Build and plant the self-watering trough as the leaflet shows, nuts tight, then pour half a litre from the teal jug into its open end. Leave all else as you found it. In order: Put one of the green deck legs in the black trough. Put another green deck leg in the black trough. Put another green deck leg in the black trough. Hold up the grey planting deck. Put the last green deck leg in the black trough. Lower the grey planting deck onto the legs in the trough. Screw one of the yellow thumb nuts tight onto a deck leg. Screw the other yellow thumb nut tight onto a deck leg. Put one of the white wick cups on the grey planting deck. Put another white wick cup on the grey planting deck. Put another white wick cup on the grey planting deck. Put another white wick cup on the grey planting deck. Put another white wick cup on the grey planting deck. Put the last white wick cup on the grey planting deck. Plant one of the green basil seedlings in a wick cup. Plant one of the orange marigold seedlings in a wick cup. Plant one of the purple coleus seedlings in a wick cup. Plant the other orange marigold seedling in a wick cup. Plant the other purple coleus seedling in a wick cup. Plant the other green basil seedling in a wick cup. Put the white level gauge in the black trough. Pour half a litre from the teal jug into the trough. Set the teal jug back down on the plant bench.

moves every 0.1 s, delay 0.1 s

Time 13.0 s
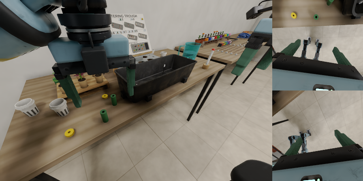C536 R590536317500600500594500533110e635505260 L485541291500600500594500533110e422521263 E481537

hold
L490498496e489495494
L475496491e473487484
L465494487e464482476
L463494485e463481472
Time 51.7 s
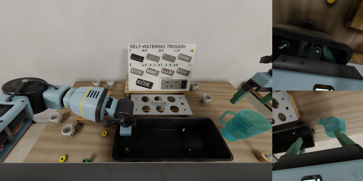C545 R615580308500600500600500500110e642515237 L492636299500600500499500600041e417560299 E500546

L500467500
L500464500
L501466500
L500471500
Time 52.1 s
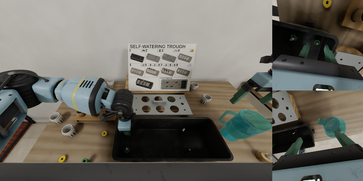C545 R615580308500600500600500500110e642515237 L492624300500600500499500600046e416553300 E500546

L499476499
L500481499500500500503e499486500
L500487500
L500493501500500500496
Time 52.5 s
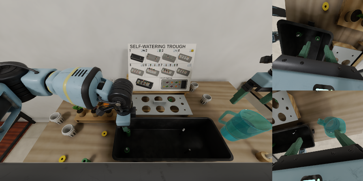C545 R615580308500600500600500500110e642515237 L492611299500600500499500600049e415546300 E500546

hold
hold
L500500500
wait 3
L499500500 B499499500
L497500501 B499498500
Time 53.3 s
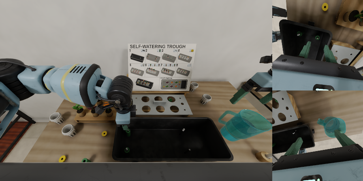C545 R615580308500600500600500500110e642515237 L492610300500600500499500600045e415545300 E500546

L496500501 B499496500
L495500501 B499495500
L494500502 B498493500
L493500502 B498492500
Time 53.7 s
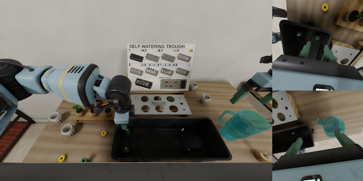C545 R615580308500600500600500500110e642515237 L490610300500600500499500600045e413545299 E500546

L492500502 B498491500
L490500502 B498490500
L489500503 B497489499
L488500503 B497488499
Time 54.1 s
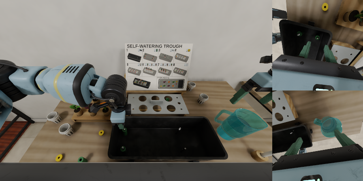C545 R615580308500600500600500500110e642515237 L486610301500600500499500600045e410545298 E500546

L488500503 B497487500
L487500503 B497487500
L486500504 B496486500
L485500504 B496485500
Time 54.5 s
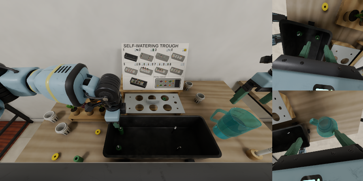C545 R615580308500600500600500500110e642515237 L481610302500600500499500600045e404545295 E500546

L485500503 B496484500
L485500503 B496484499
L484500504 B496484499
L484500504 B496484500
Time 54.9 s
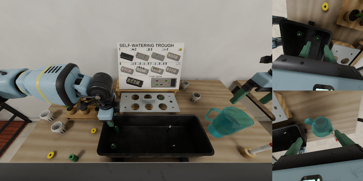C545 R615580308500600500600500500110e642515237 L474610304500600500499500600045e398545292 E500546

L484500504 B496483500
L484500504 B496483500
L484500504 B496484500
L484500504e488496491 B496484500
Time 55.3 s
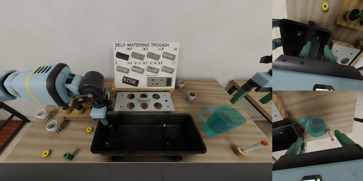C545 R615580308500600500600500500110e642515237 L467610306500600500499500600045e393545289 E500546

L484500504 B496484499
L485500504 B496485499
L486500504 B496485500
L486500504 B497486500
